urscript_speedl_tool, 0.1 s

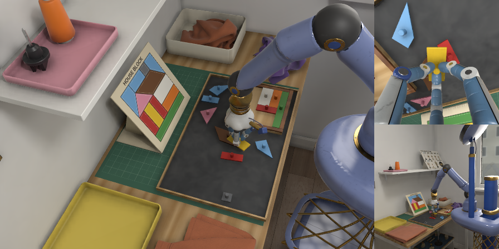R 85 1011 764, -1 100 0, -97 -1 -25, 7, tips 0 -12 146, 11 6 146, -9 5 146. Base. Camera 1092, -6 77 64, 100 8 0

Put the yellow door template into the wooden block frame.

speedl(in_tool([-0.106, -0.149, -0.004, -0.01, 0.00, -0.44]), a=5)
rq_move(255)
set_thumb([0.000, 0.000, 0.000])
set_index([0.000, 0.000, 0.000])
set_middle([0.000, 0.000, 0.000])
set_base([0.000, 0.000, 0.00])
